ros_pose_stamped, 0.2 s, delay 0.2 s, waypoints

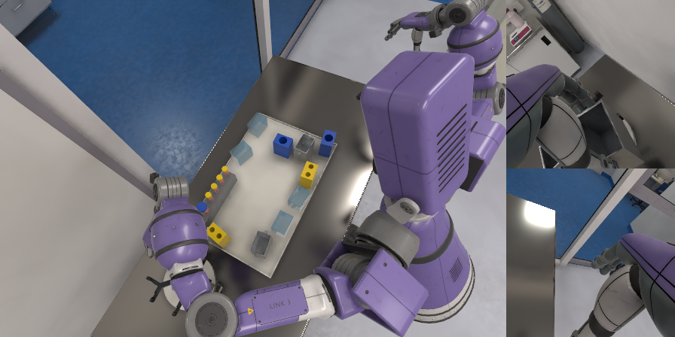R 323 -517 282, 0 0 -100, 96 -27 0, 96, tips 15 -12 123, 21 106 124, 4 106 125, -12 107 122. L 502 417 225, -1 -1 -100, 2 -100 1, 64, tips 15 -6 125, 24 -86 126, 7 -86 125, -10 -42 56. Base. Camera 150 319 1030, 34 -25 -91, -76 -65 -11
right_pose: {position: {x: 0.3226, y: -0.5170, z: 0.2825}, orientation: {x: 0.795, y: 0.606, z: 0.000, w: 0.002}}
right_gripper: {position: 0.0960}
right_thumb: {thumb_x: 0.0150, thumb_y: -0.0120, thumb_z: 0.1231}
right_index: {index_x: 0.0211, index_y: 0.1057, index_z: 0.1242}
right_middle: {middle_x: 0.0040, middle_y: 0.1062, middle_z: 0.1253}
right_ring: {ring_x: -0.0125, ring_y: 0.1067, ring_z: 0.1216}
left_pose: {position: {x: 0.5020, y: 0.4169, z: 0.2246}, orientation: {x: 1.000, y: 0.009, z: -0.003, w: 0.005}}
left_gripper: {position: 0.0641}
left_thumb: {thumb_x: 0.0154, thumb_y: -0.0064, thumb_z: 0.1247}
left_index: {index_x: 0.0237, index_y: -0.0856, index_z: 0.1256}
left_middle: {middle_x: 0.0067, middle_y: -0.0855, middle_z: 0.1252}
left_ring: {ring_x: -0.0099, ring_y: -0.0422, ring_z: 0.0563}
base: {forward: 0.0000, left: 0.0000, turn_left: 0.000}

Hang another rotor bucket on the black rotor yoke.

right_pose: {position: {x: 0.3227, y: -0.5173, z: 0.2822}, orientation: {x: 0.794, y: 0.608, z: -0.002, w: 0.002}}
right_thumb: {thumb_x: 0.0149, thumb_y: -0.0119, thumb_z: 0.1231}
right_index: {index_x: 0.0211, index_y: 0.1056, index_z: 0.1243}
right_middle: {middle_x: 0.0039, middle_y: 0.1062, middle_z: 0.1253}
right_ring: {ring_x: -0.0126, ring_y: 0.1067, ring_z: 0.1216}
left_pose: {position: {x: 0.5011, y: 0.4777, z: 0.2247}, orientation: {x: 0.997, y: 0.076, z: 0.000, w: -0.001}}
left_gripper: {position: 0.0493}
left_thumb: {thumb_x: 0.0170, thumb_y: -0.0353, thumb_z: 0.1212}
left_index: {index_x: 0.0225, index_y: -0.0707, index_z: 0.1246}
left_middle: {middle_x: 0.0063, middle_y: -0.0697, middle_z: 0.1223}
left_ring: {ring_x: -0.0099, ring_y: -0.0419, ring_z: 0.0565}
base: {forward: -0.0002, left: 0.0001, turn_left: 0.000}
